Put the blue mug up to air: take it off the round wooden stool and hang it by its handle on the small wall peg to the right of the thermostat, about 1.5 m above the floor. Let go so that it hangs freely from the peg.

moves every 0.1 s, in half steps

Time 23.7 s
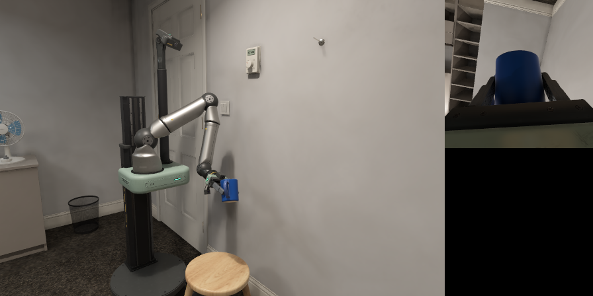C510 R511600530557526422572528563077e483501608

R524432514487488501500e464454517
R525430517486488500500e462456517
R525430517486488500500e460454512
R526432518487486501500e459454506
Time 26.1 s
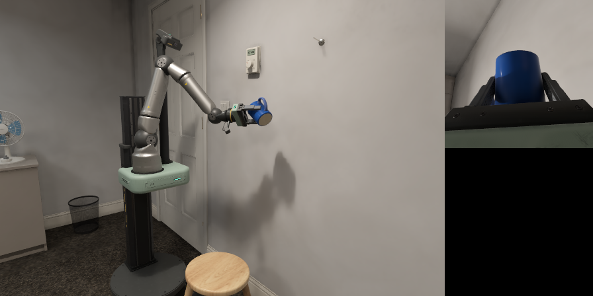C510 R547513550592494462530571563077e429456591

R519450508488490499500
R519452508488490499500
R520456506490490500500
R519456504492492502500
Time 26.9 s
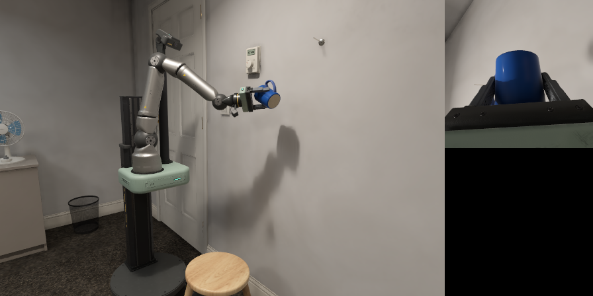C510 R555495552597491476521581555077e423455585

R512470503493492500500
R512472501493494500500
R511476502494494501500
R509476501496494499500
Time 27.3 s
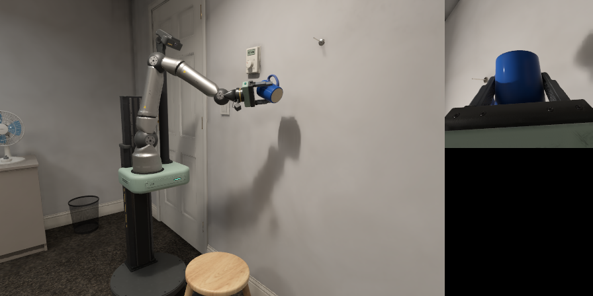C510 R558489552598491482517583553077e422454584

R507480500496496499500
R507484500496496499500
R503488499
hold
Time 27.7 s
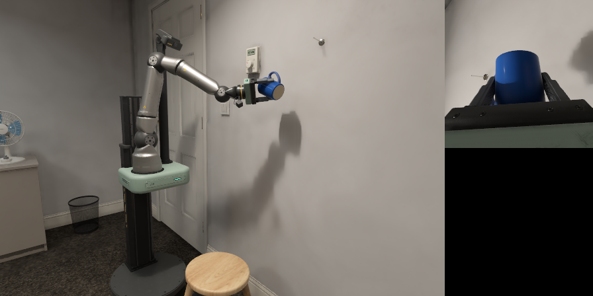C510 R559486552598490485516585551077e422454583

hold
R500500500
R501498498
R508488496
R514478490
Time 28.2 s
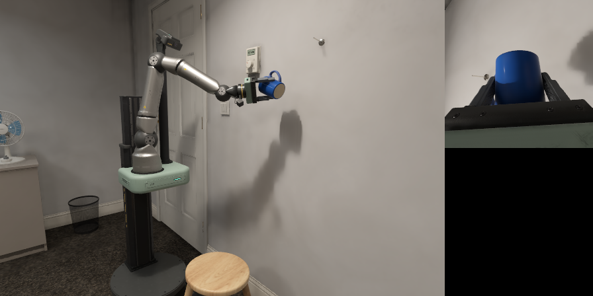C510 R560485551598490485516584551077e422454584

R520472482
R525466478
R529462476
R531458475e528508512
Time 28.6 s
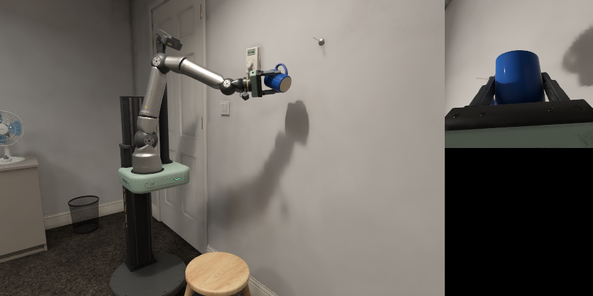C510 R566477546598491485516584551077e426455585

R531456475
R533456477
R532456471
R532456471
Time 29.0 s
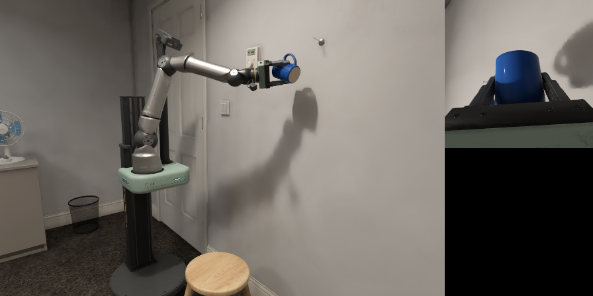C510 R574468541598491485516584551077e433457586

R531456473
R529458476
R529462479499502497500
R528464480
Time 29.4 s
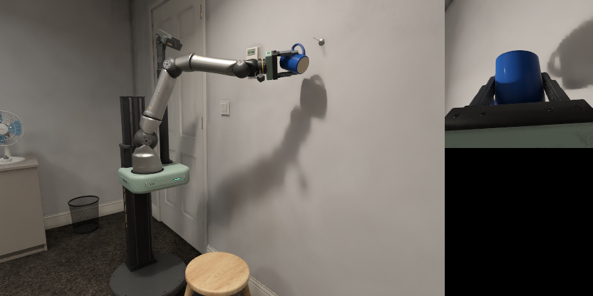C510 R580459535598490484517584551077e440460584

R527468485
R523470484
R522476489
R521478490
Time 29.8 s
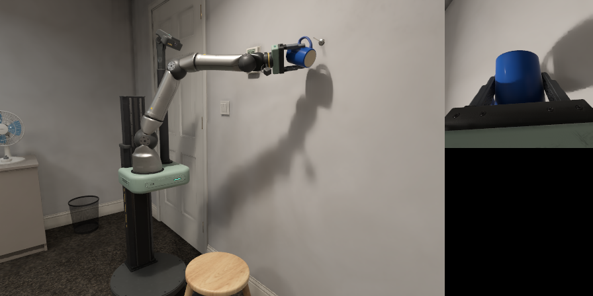C510 R586454532598490484517584551077e446462581

R517480492
R515484496
R512486496
R511490498
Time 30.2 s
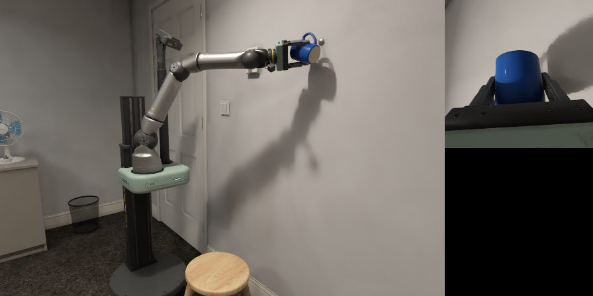C510 R589451531598490484517584551077e449464579

R508492498
R507494500
R506496502
R504496501
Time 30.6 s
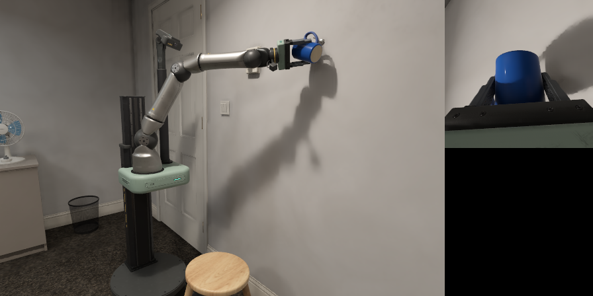C510 R591450531598490484517584551077e451465578

hold
R500498500
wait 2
R502500501
R505500503
R507502505
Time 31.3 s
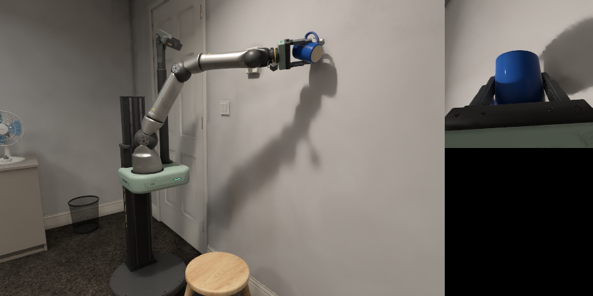C510 R592450532598490484517584551077e451465578

R507502507
R507500507
R508500506
R508500506
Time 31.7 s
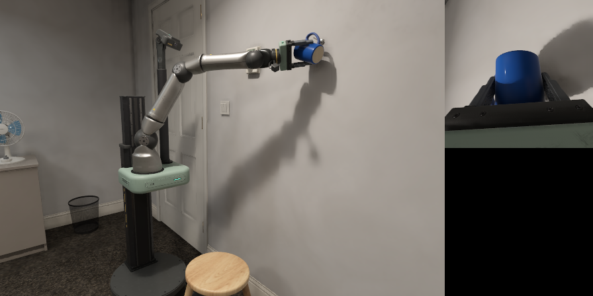C510 R593450533598490484517584551077e453466578

R508500506
R507500507
R508502506
R508502506
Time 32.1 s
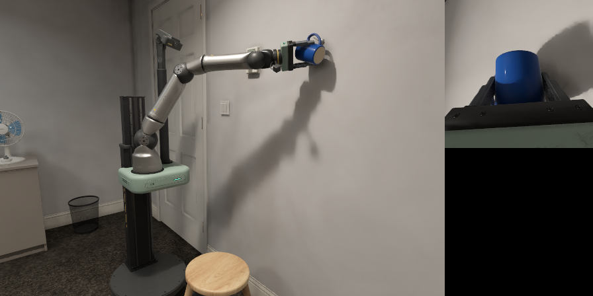C510 R595451534598490484517584551077e454467578

R508500506
R507500507
R507500507
R508500506
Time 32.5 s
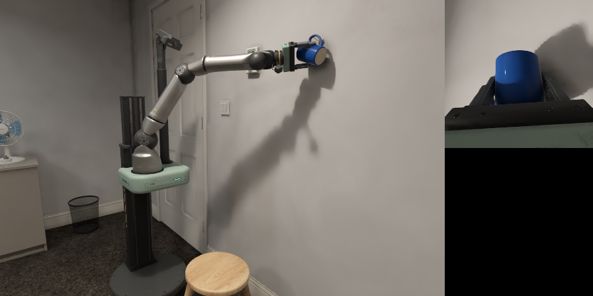C510 R597451536598490484517584551077e456468579

R509500504
R508500503e509506504
Re505502503
R501498503
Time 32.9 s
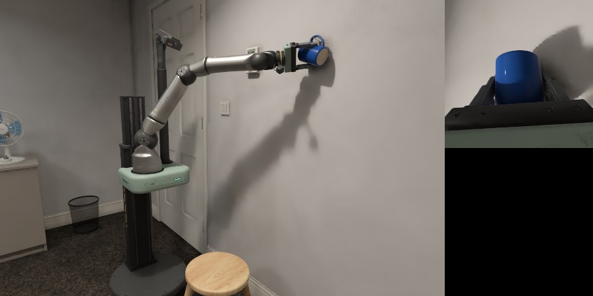C510 R599452537598490484517584551077e457468579

R498498499500500500500
hold
hold
R500500500
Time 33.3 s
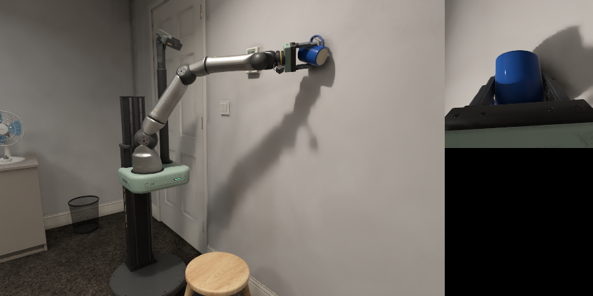C510 R599452537598490484517584551077e457468579

R500502500
R500502500
R501502498
R501504498
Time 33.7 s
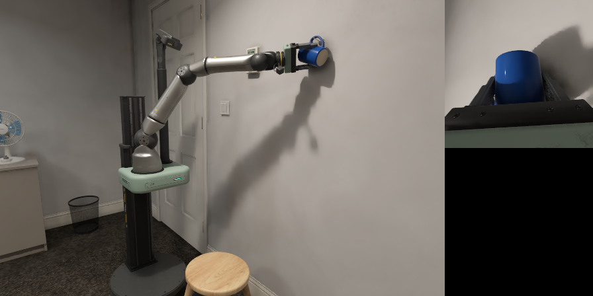C510 R599453536598490484517584551077e457468579

hold
R500500500
R498500499
hold
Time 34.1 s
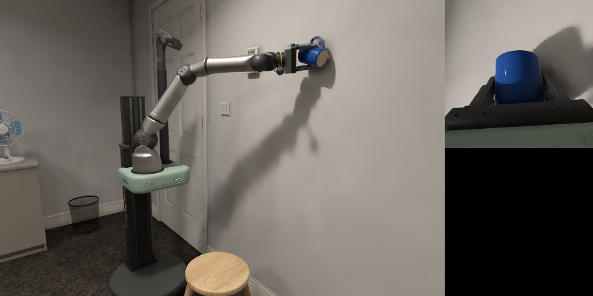C510 R599453536598490484517584551077e457469580

R499500502
hold
R500498500
hold
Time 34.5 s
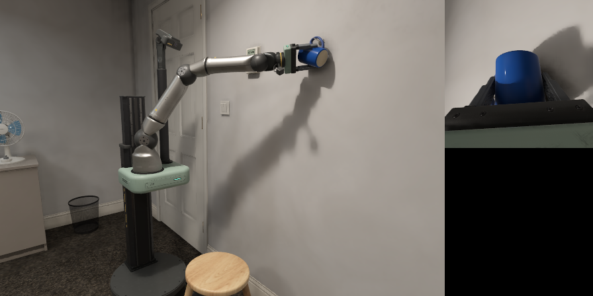C510 R599453536598490484517584551077e457468580

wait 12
R500500500
hold
hold
hold
R500502500
hold
hold
hold
hold
R500500500
hold
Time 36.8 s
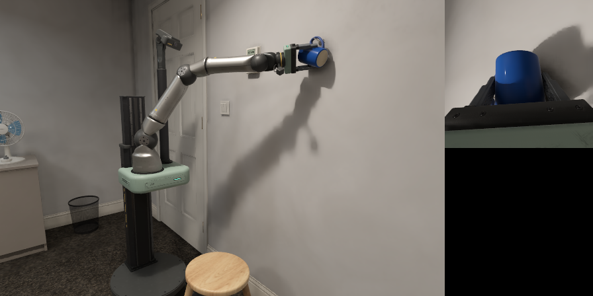C510 R599453536598490484517584551077e457469580

hold
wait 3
R500500500500500500514
hold
R500500500500500500492
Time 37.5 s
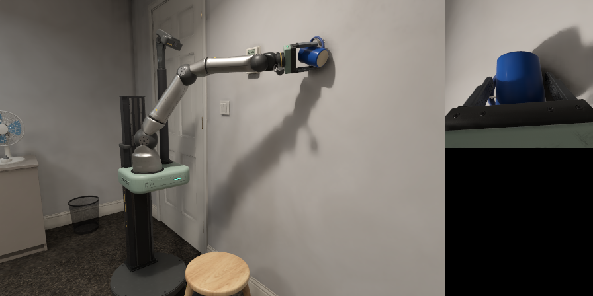C510 R599453536598490484517584551091e457469580

hold
hold
hold
R500500500500500500504
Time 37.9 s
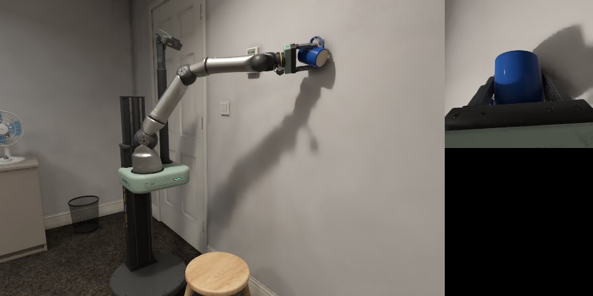C510 R599453536598490484517584551081e457469580

hold
R500500500500500500504
hold
hold
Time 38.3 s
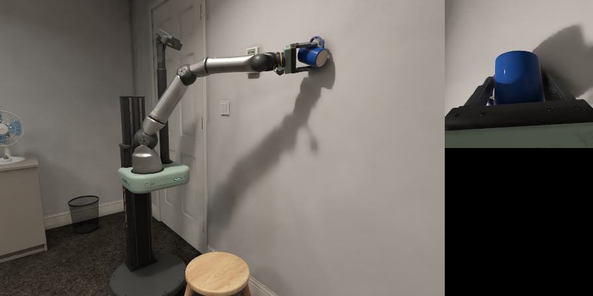C510 R599453536598490484517584551089e457469580

hold
hold
hold
hold
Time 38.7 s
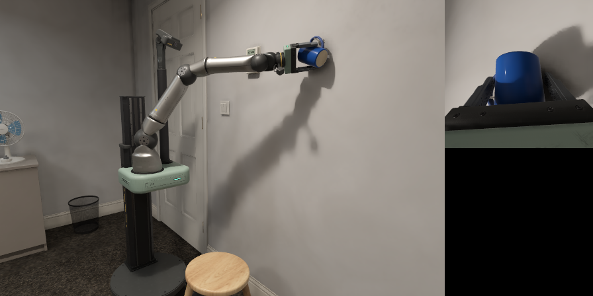C510 R599453536598490484517584551089e457469580

hold
hold
R497500501
R493500500
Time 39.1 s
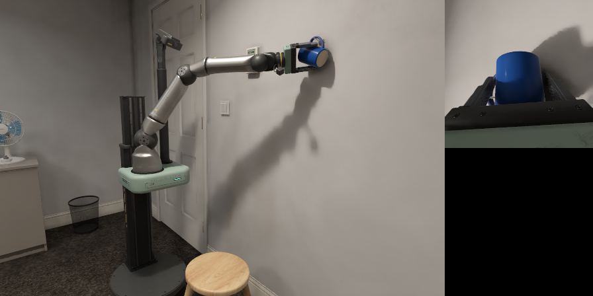C510 R599453536598490484517584551089e457468580

R490500500
R488500504
R484502506
R478502504
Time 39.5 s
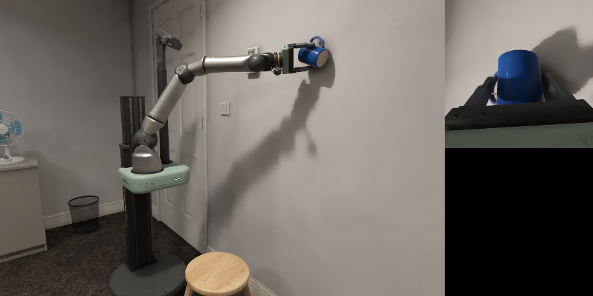C510 R596453537598490484517584551089e455467581

R473502504
R471504504
R467504506
R459506506500500500512
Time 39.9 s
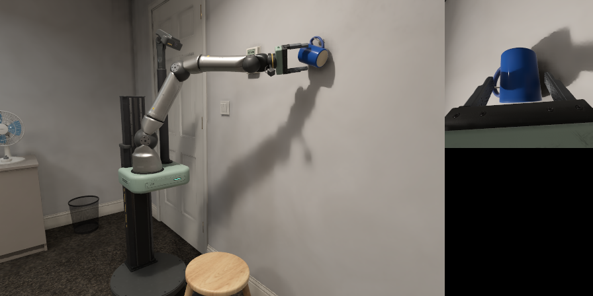C510 R589454538598489484517584551089e448463583

R454504507
R450506509500500500515
R444506510
R442506511
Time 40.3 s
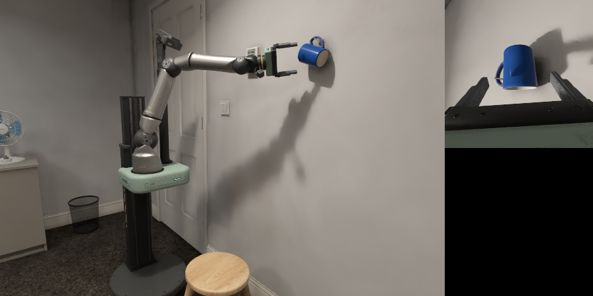C510 R578455540598489484518584551109e437458585

R443506509
R448508508
R457506507
R465502505
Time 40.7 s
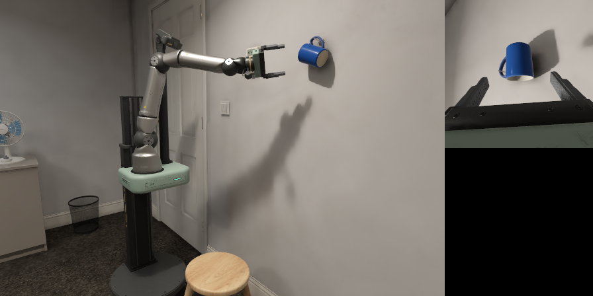C510 R566457542598489484518584551109e424455582

R475502505
R482502505
R492500502
hold
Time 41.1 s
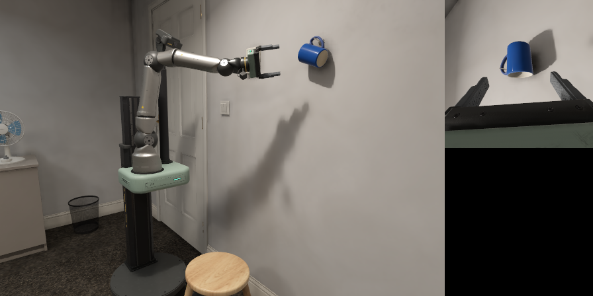C510 R562457543598489484518584551109e419454580

hold
hold
hold
hold
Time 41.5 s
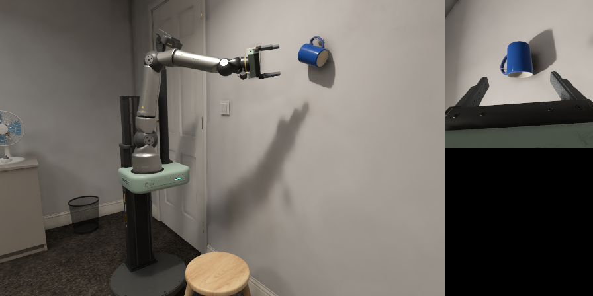C510 R562457543598489484518584551109e419454580

hold
hold
hold
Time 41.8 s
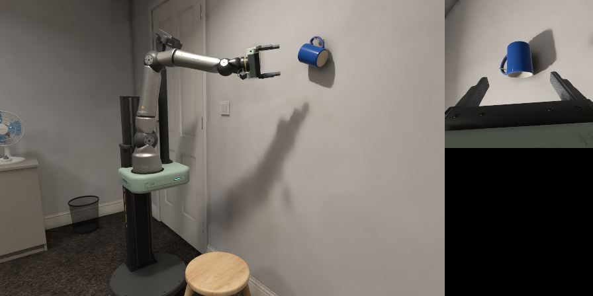C510 R562457543598489484518584551109e419454580

hold
hold
hold
hold
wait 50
done
